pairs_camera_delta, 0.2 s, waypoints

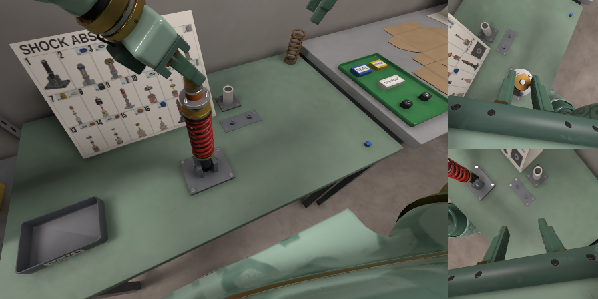R 195 -298 416, -33 49 80, 10 -83 55, 50. L -55 -125 317, 44 16 88, 61 66 -43, 26. Camera 545, 0 -55 -84

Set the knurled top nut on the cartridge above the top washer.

R: position x=+0 y=+0 z=+0 | L: position x=+1 y=+2 z=+5 rotation rx=+0.0 ry=+9.1 rz=+14.0 grip=-26
